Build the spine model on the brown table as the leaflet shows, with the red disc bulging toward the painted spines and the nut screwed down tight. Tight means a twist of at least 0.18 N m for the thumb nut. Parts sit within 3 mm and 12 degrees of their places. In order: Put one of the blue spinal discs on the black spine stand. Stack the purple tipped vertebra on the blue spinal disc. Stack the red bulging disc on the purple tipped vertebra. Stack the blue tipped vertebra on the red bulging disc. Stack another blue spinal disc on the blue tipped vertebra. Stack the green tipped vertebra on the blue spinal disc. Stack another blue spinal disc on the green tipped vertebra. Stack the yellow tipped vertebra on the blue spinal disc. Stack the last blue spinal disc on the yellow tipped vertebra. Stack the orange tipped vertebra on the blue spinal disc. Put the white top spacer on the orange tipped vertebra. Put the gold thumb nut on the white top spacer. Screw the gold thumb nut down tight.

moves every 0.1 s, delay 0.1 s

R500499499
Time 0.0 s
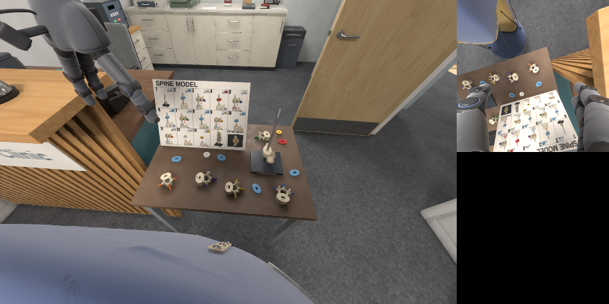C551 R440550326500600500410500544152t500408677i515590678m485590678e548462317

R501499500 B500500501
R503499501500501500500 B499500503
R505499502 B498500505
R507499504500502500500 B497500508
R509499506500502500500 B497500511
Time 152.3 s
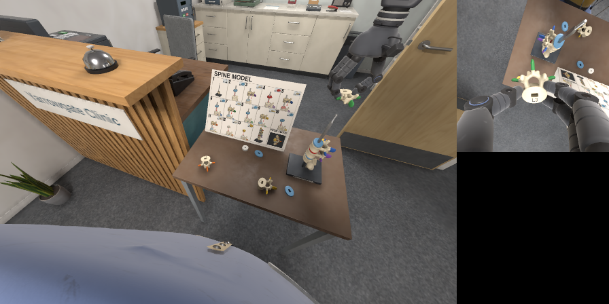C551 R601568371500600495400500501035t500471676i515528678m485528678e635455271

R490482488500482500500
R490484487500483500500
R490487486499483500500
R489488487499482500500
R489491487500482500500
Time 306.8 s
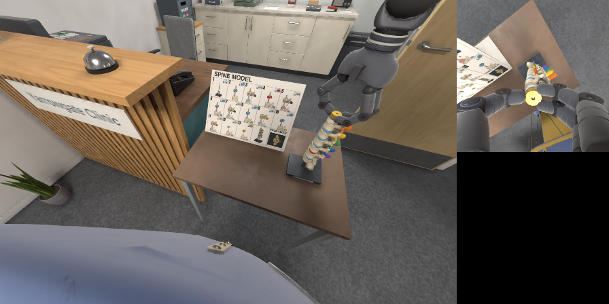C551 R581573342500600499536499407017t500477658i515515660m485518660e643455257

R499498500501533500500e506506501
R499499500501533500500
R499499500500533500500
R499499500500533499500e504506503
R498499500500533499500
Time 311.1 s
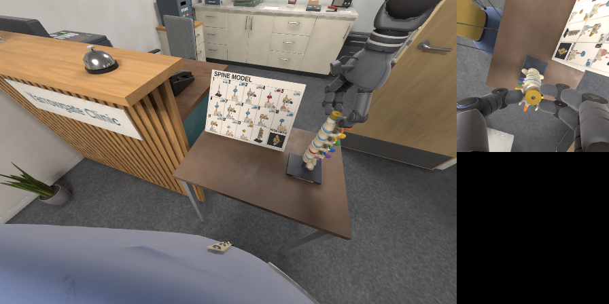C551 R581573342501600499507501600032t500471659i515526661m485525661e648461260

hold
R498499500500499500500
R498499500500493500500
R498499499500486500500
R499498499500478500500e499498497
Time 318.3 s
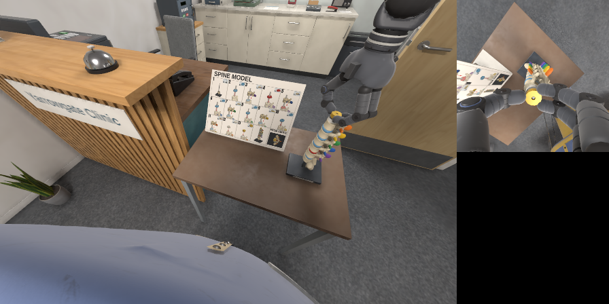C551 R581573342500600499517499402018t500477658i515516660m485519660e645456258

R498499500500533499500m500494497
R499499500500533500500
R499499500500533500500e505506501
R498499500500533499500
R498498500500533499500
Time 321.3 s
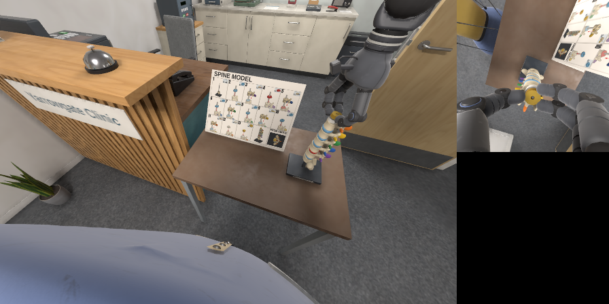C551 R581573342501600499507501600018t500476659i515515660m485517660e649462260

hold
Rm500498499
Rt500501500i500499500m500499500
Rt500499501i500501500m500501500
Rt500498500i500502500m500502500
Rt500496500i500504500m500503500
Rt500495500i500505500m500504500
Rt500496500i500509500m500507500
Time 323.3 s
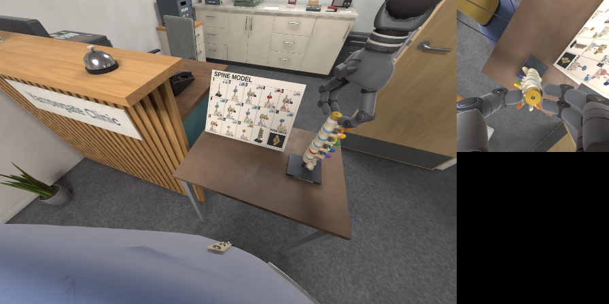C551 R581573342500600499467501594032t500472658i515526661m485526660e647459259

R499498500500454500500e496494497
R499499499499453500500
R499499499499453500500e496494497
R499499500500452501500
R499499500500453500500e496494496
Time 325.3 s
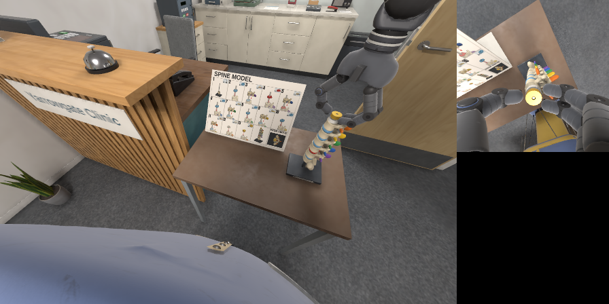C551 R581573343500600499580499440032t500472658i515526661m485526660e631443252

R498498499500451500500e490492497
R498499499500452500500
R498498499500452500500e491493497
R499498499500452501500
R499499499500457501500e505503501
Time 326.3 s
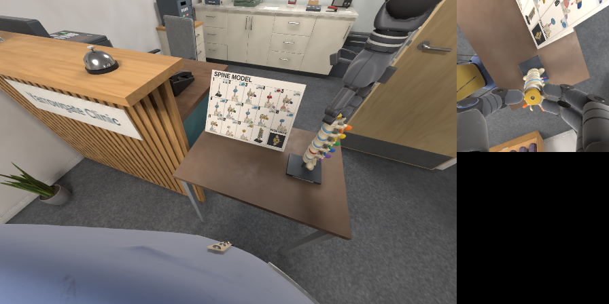C551 R581573342500600500572500569032t500472658i515526661m485526660e635446253

hold
Rt500503501i500498500m500498500
R499499499t500507501i500494500m500495500
Rt500506500m500495500
Ri500494500m500495500
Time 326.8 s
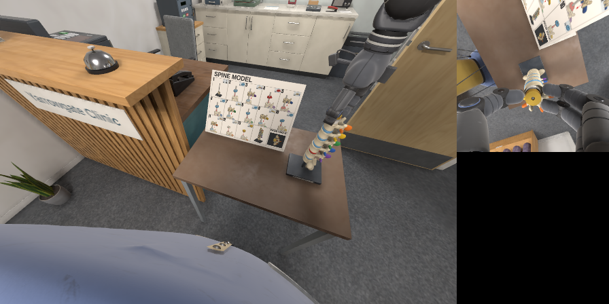C551 R581573342500600499572500569023t500476659i515522661m485523660e635446253

Rt500498499i500494499m500495499
Ri500494500m500495500
Ri500495500m500500499
Ri500495500m500501500
Rt500503499i500499499m500498499
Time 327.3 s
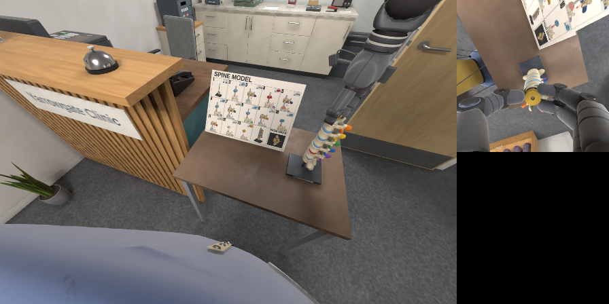C551 R581573342500600499572500569018t500477658i515516660m485519660e635446253

Rt500505499i500499498m500496499
Rt500504499m500497499
Ri500498498m500497499
Rt500503499
Ri500497499m500496499
hold
Rt500505498i500496499m500495498
R499498499500502500500
R499498499500506500500
R499499500500511499500
R499499500500516499500t500505498m500495498
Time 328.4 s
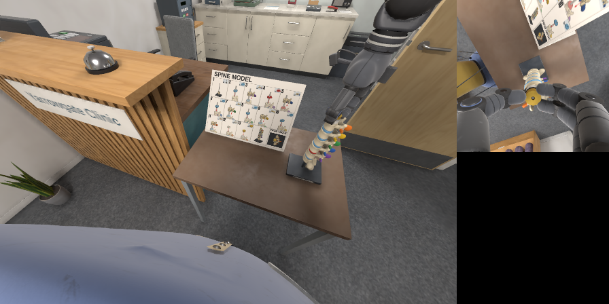C551 R581573342501600499578500562017t500477658i515514660m485518660e635446254

R499498500500521500500t500504498
R499499499500524500500
R499499499500526500500t500505498
R498499500500527500500m500495498e504505502
R498499500500527499500t500506497i500496498m500494497
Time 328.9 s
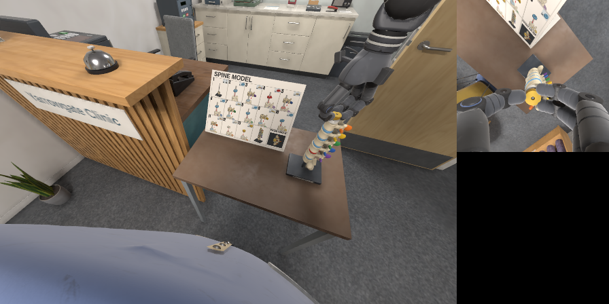C551 R581573342500600499598500521016t500477658i515514660m485518660e638449255

R498498500500526499500
R498498500500526500500
R499498500501527500500
R499499500501527499500e504505502
R498499500500527499500
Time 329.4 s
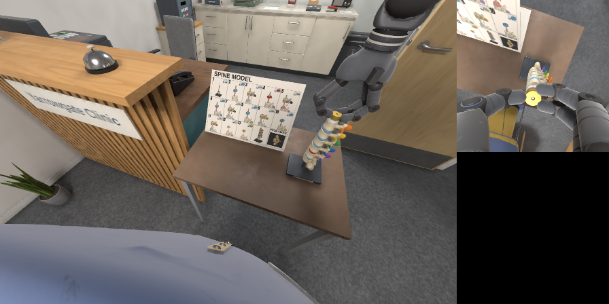C551 R581573342501600499596499471016t500478658i515514660m485518660e640451256

R498498500500527500500
R499499500500527500500e506505502
R499499500500527500500
R498499500500526499500
R498499500500526499500
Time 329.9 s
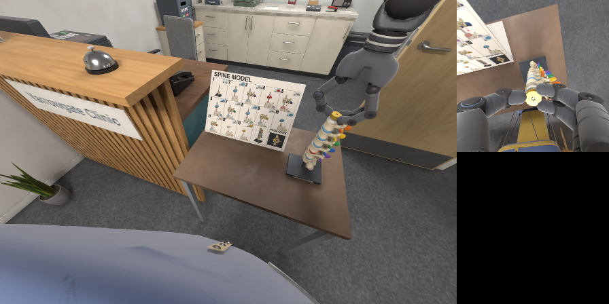C551 R581573343500600499572499431016t500478658i515514660m485518660e642454257

R498499500500527500500e504505501
R498498500500527500500
R498498500500526499500
R498499500500527499500
R498499500500527500500
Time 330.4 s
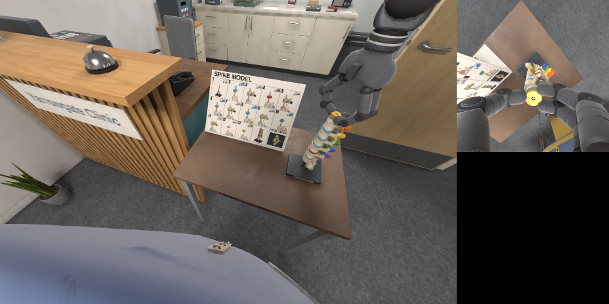C551 R581573343501600499529499404016t500478658i515515660m485518660e644456258

R498499500500527500500e504505501
R498499500500526499500
R498499500500526499500
R498499500500527500500
R498499500500527500500e505505501
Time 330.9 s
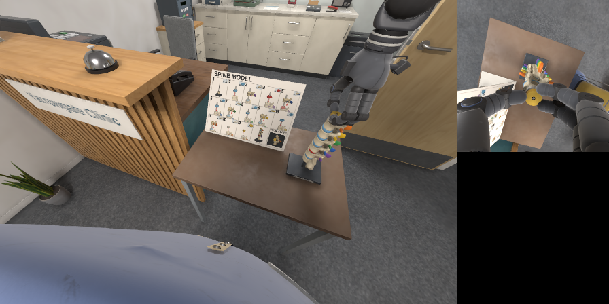C551 R581573342500600499474499404016t500478658i515515660m485518660e647459259

R498499500500527499500
R498499500500527499500
R498499500500527500500
R498499501500526500500e504504501
R498499501500526499500
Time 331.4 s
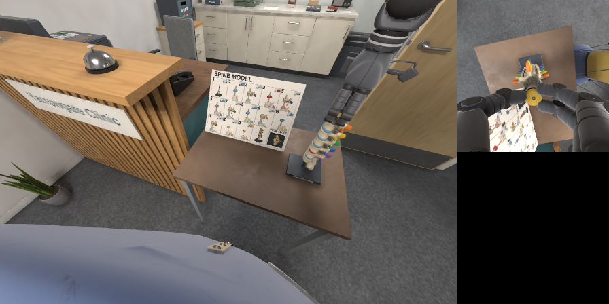C551 R581573342500600499433499426016t500478658i515515660m485518660e648461259

R498498500500527499500
R498499500500527500500
R498499501500527500500e504505501
R498499501500527499500
R498499500500526499500i500497499m500493497
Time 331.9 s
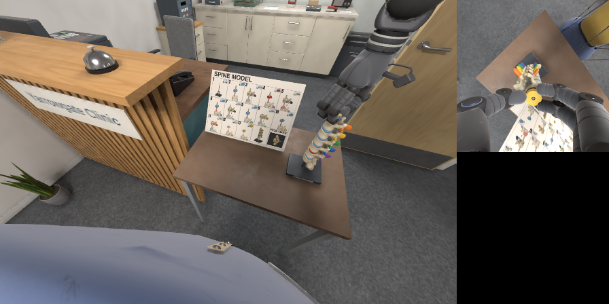C551 R581573342500600499404500473016t500478658i515515660m485518660e649463261

R498499500500526500500e504505501
R498499500500527500500
R498498500500527499500e500499499
R499499500500527499500e493490495
R499499500500527499500e495491495
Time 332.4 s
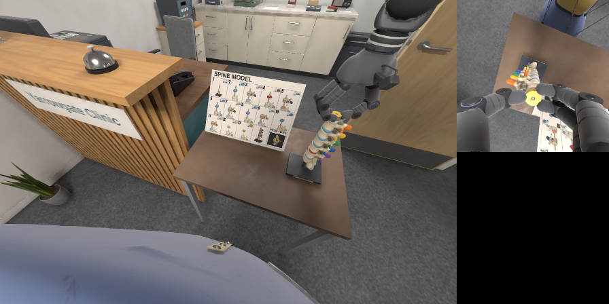C551 R581573342500600499402501518016t500478658i515515660m485518660e648462260

R498498500500527500500
R499499500500527500500
R499499501500527500500e504504501
R499498501500527499500
R499498500500527499500
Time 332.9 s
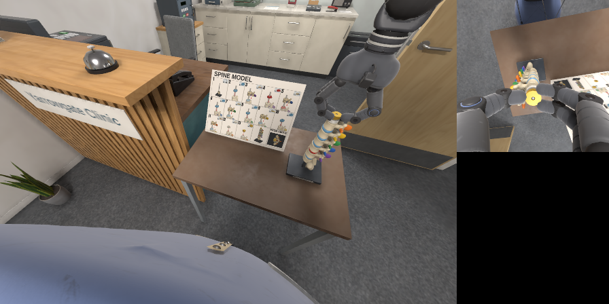C551 R581573342501600499427501568016t500478658i515515660m485518660e649462260

R499499500501526500500
R499499500501527500500e504505500
R499499500500527500500
R499499500500527500500e497496498
R499499500500527500500e493489494
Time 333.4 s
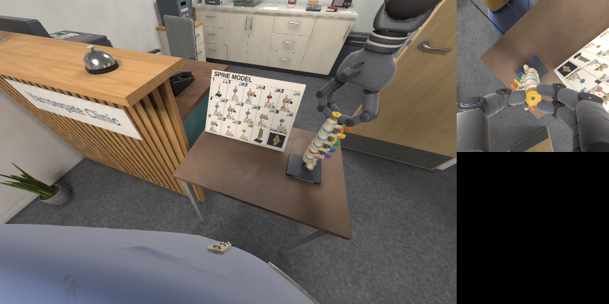C551 R581573342500600499465501594016t500478658i515514660m485517659e650463260

R499499500500524499500
R500498500500520500500i500498500
R500498500500516500500t500504498i500499500m500495498
R500498500500511500500t500505498e501501499
R499498500500506500500i500498499
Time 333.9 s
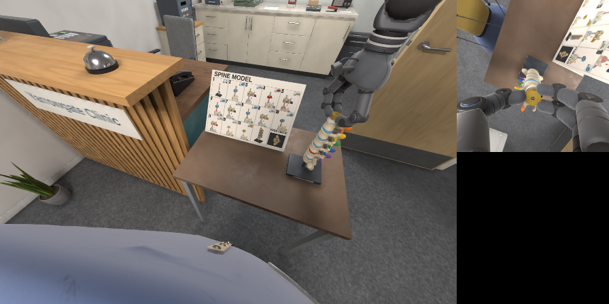C551 R581573342501600499503501600016t500477658i515514660m485517660e649462260

Rt500506497m500494497
hold
R500499499500500500500t500508497i500496499m500493497
R499499499
Rt500507497
R499499500
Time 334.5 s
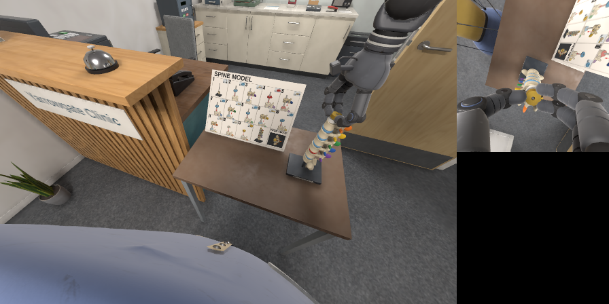C551 R581573342500600499507501600015t500478658i515514660m485518660e649462260

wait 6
Rt500504498i500498499m500496498
Rt500501500i500499500m500499500
Rt500499500i500501500m500501500
Rt500498500i500503500m500503500
Rt500497500i500504500m500504500
Rt500494500i500509500m500506500
R498499499t500494500i500513500m500507500
Rt500498500i500510500m500505500
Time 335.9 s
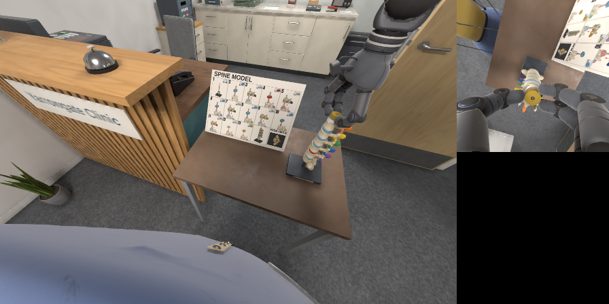C551 R581573342500600499507501600027t500472659i515521661m485523660e649462260

Ri500504500m500502500
Rt500502500
R499498500500498500500
R500499500500492500500
R500499500500484500500
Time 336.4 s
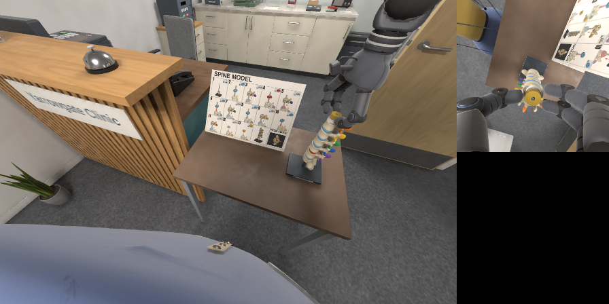C551 R581573342500600499504501600032t500472659i515527661m485526660e649462260

R499499499500475500500e498497498
R498498499500468500500
R498498499500460500500
R499499499500455500500e497495497
R499499499500453500500
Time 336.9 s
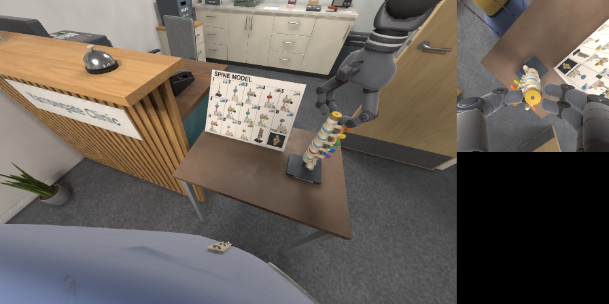C551 R581573342500600499447501585032t500472659i515527661m485526660e647459259

R499499499500453500500e495494496
R500499500500453500500
R499499500500453500500e495494497
R499499500499453500500
R498499500499453500500e495494498
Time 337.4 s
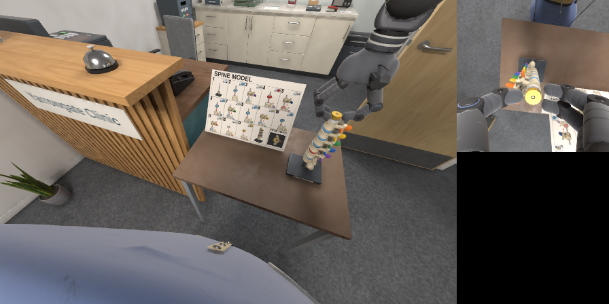C551 R581573342501600499401501512032t500472659i515527661m485526660e643455257

R498499500500453501500
R499498499500453500500e495494496
R499498500500453500500e493492497
R498499500500456500500
R498499500500462500500e496495498
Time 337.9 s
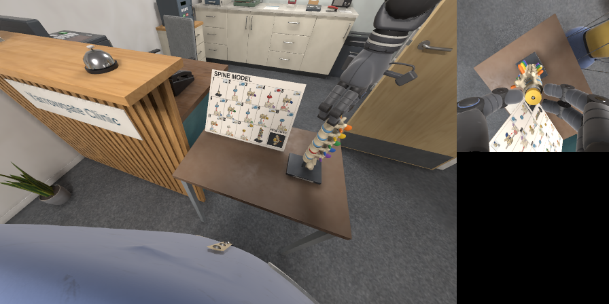C551 R581573342501600499434500425032t500472659i515527661m485526660e640451256

R499499500500469500500
R499498500500477500500
R499499499500485500500
R499499499500493500500
Re500499499
